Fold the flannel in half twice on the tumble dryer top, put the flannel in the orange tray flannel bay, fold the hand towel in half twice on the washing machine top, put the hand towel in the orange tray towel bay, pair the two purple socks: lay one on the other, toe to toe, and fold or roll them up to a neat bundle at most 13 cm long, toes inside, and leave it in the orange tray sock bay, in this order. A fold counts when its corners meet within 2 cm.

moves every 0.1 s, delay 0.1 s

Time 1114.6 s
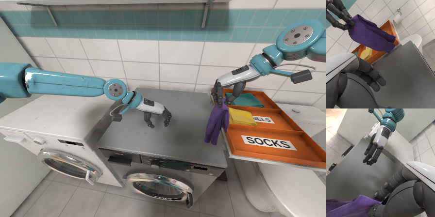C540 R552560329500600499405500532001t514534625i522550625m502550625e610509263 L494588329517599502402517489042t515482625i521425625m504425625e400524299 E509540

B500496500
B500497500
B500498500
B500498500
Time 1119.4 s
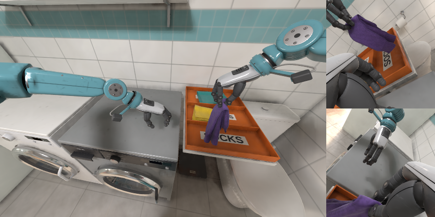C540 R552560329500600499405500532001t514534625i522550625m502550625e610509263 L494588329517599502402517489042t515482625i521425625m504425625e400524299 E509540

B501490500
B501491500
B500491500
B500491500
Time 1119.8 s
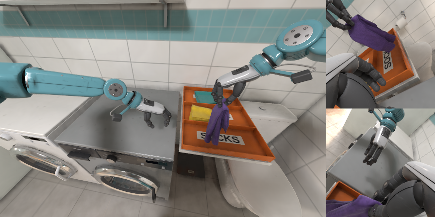C540 R552560329500600499405500532001t514534625i522550625m502550625e610509263 L494588329517599502402517489042t515482625i521425625m504425625e400524299 E509540

B500491500
B500492500
B500493500
B500493500
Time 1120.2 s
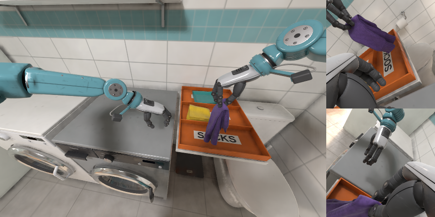C540 R552560329500600499405500532001t514534625i522550625m502550625e610509263 L494588329517599502402517489042t515482625i521425625m504425625e400524299 E509540

B500493500
B500494500
B500495500
B500495500
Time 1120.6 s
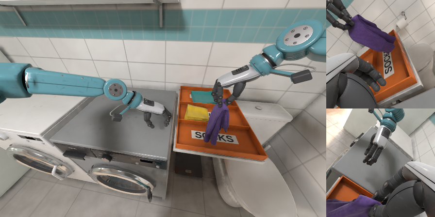C540 R552560329500600499405500532001t514534625i522550625m502550625e610509263 L494588329517599502402517489042t515482625i521425625m504425625e400524299 E509540

B501496500
B501496500
B500497500
B500498500
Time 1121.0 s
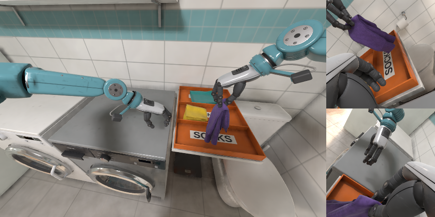C540 R552560329500600499405500532001t514534625i522550625m502550625e610509263 L494588329517599502402517489042t515482625i521425625m504425625e400524299 E509540

B500498500
hold
hold
B500495500
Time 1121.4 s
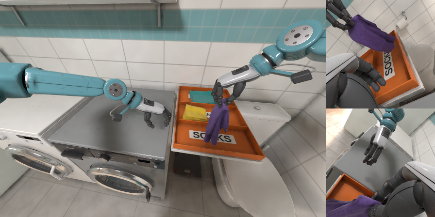C540 R552560329500600499405500532001t514534625i522550625m502550625e610509263 L494588329517599502402517489042t515482625i521425625m504425625e400524299 E509540

B500484500
B501474500
B501473499
B500484499
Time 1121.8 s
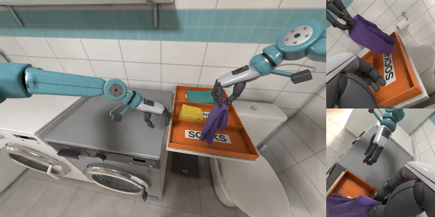C540 R552560329500600499405500532001t514534625i522550625m502550625e609509263 L494588329517599502402517489042t515482625i521425625m504425625e399524299 E509540

hold
hold
hold
hold
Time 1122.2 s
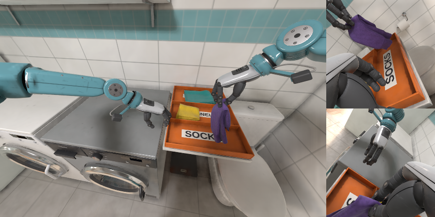C540 R552560329500600499405500532001t514534625i522550625m502550625e611509263 L494588329517599502402517489042t515482625i521425625m504425625e400524299 E509540

hold
hold
hold
hold
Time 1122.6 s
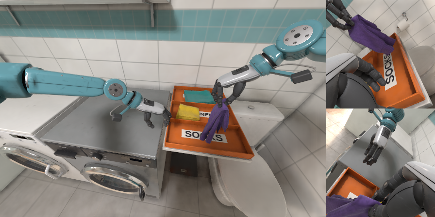C540 R552560329500600499405500532001t514534625i522550625m502550625e610509263 L494588329517599502402517489042t515482625i521425625m504425625e400524299 E509540

hold
hold
hold
hold
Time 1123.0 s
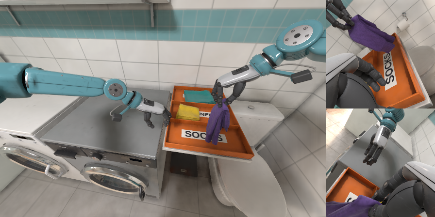C540 R552560329500600499405500532001t514534625i522550625m502550625e610509263 L494588329517599502402517489042t515482625i521425625m504425625e400524299 E509540

hold
hold
hold
hold
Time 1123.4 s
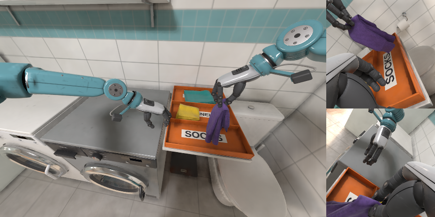C540 R552560329500600499405500532001t514534625i522550625m502550625e610509263 L494588329517599502402517489042t515482625i521425625m504425625e400524299 E509540

hold
hold
hold
hold
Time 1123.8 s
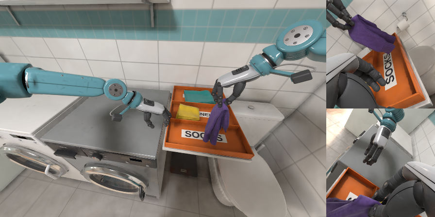C540 R552560329500600499405500532001t514534625i522550625m502550625e610509263 L494588329517599502402517489042t515482625i521425625m504425625e400524299 E509540

hold
R502500500501500500500
R503500501502500499500
R505500501503499499500
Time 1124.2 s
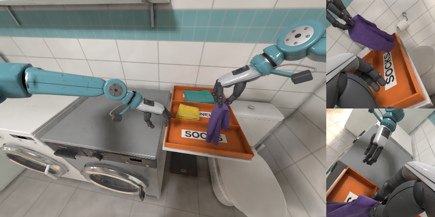C540 R552560329500600501405500532001t514534625i522550625m502550625e611509262 L494588329517599502402517489042t515482625i521425625m504425625e400524299 E509540

R507501501504499499500
R509502501505499499500
R510502501506499498500
R510501501507499498500
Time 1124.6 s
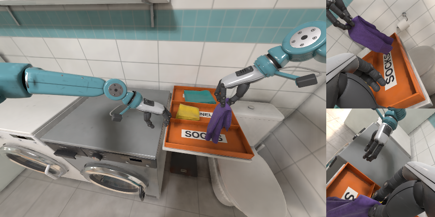C540 R556561330502600508405500530001t514534625i522550625m502550625e613510260 L494588329517599502402517489042t515482625i521425625m504425625e400524299 E509540

R509501500507499498500
R509502500508498497500
R509503500509498497500
R509504498508499497500
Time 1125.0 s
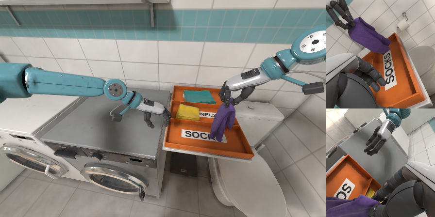C540 R560561331506598520404500528000t514534625i522550625m502550625e616511256 L494588329517599502402517489042t515482625i521425625m504425625e400524299 E509540

R509506497507500498500
R508507498506500498500
R506508498505499499500
R505508499504499499500
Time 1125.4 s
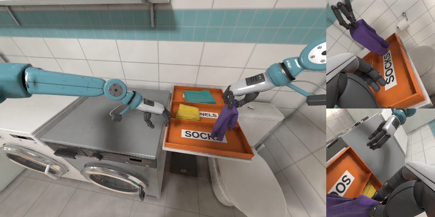C540 R564564330508595529404500528000t514534625i522550625m502550625e620513251 L494588329517599502402517489042t515482625i521425625m504425625e400524299 E509540

R504507499503500499500
R502505499503500499500
R500504499
R500503500
